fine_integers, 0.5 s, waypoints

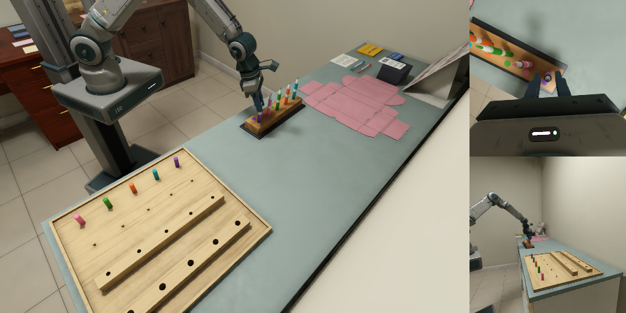R 685 156 117, 33 8 -94, 24 -97 0, 29. Camera 942 -566 657, -30 61 -73, 89 46 2
68546,15648,11666,-30315,-3689,-5340,2854

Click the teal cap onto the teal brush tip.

68207,14891,16646,-30328,-3624,-5352,2854
